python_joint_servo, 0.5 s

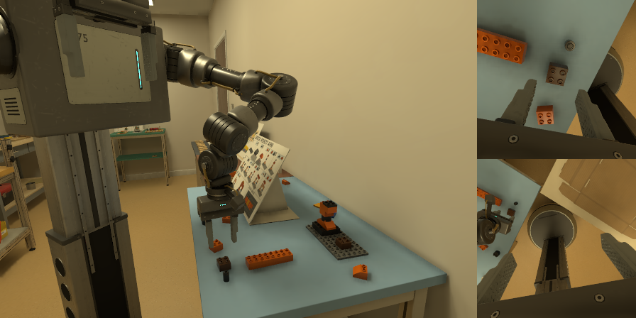R joints 142 21 -109 131 -58 37 -158, 363 -132 486, 0 0 -100, 0 -100 0, 110. L joints 74 12 -113 110 -71 -23 150, 369 96 83, 0 0 -100, -61 -79 0, 52. Torso joints 924. Camera 739 -378 439, -53 81 -23, 84 54 -3
right.servo_j([2.472, 0.369, -1.902, 2.284, -1.007, 0.639, -2.752])
right.gripper.move(0.110)
left.servo_j([1.295, 0.202, -1.966, 1.918, -1.236, -0.405, 2.615])
left.gripper.move(0.052)
torso.move(0.924)

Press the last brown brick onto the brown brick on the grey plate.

right.servo_j([2.472, 0.368, -1.902, 2.283, -1.007, 0.639, -2.753])
left.servo_j([1.246, 0.202, -1.982, 1.853, -1.197, -0.434, 2.547])
